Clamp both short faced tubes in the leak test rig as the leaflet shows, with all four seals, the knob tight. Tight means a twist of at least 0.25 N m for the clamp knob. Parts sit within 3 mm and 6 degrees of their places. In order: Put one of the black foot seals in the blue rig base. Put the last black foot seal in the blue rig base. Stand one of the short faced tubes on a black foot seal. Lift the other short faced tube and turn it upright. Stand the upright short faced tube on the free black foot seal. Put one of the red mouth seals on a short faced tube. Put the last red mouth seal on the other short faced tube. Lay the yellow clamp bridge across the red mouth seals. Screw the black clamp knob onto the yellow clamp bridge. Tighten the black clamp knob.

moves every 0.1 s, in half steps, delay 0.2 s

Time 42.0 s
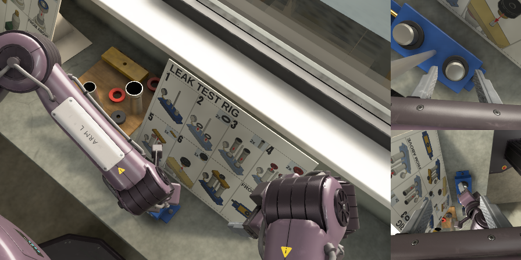C564 R543661285474594521437500423075e524596200 L501726308502598521600500490056e447622330

L496400499e472434480
L494400497e469428472
L497400497500498500500e469430463
L500404500
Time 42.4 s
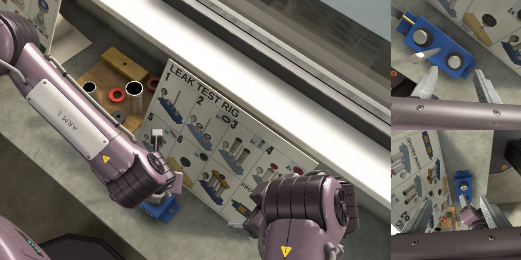C564 R543661285474594521437500423075e524596200 L501705308502598521600500490056e441610329

L497416514500494500500e470456476
L490432530497488500500e465460482
L483452548496480499500
L478472562494474497500
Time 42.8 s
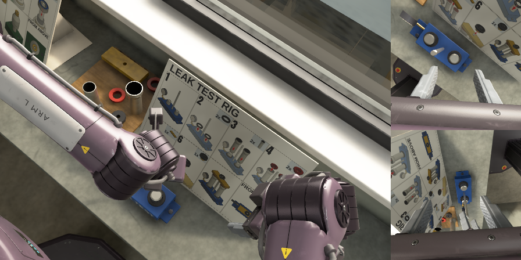C564 R543661284474594521437500423075e524596200 L501685310501598521600500494056e433597323

L475490574494470497500e473500535
L474498581494466497500e472494526
L474500584494464497500
L472500582493464496500
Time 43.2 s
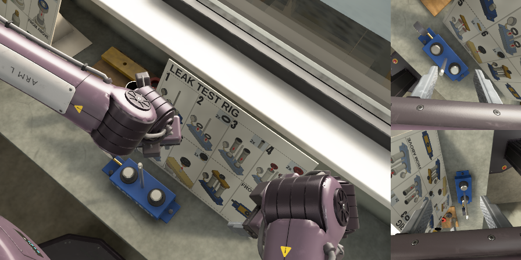C564 R543661285474594521437500423075e524596200 L497680324499599516599498514056e426593328

L472500582493466496500e476512535
L474500584494466497500
L474498584494464497500
L474500581493464496500
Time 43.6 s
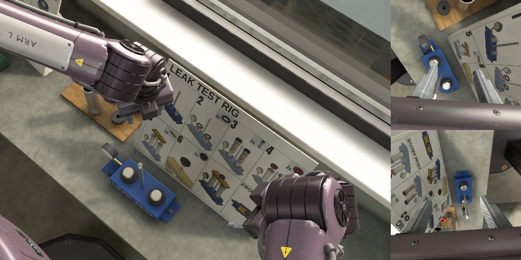C564 R543661285474594521437500423075e524596200 L492680343498599511591497541056e419594336

L474500581493466496500
L472500579494466497500
L473506575494468497500
L475516568494470497500
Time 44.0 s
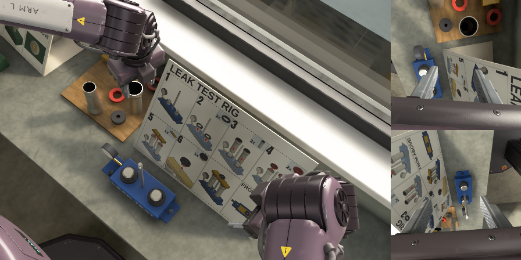C564 R543661285474594521437500423075e524596200 L486681364498600504575499566056e413598344

L480536554496476499500
L486554537499484499500
L492566520499492499500
L494570509
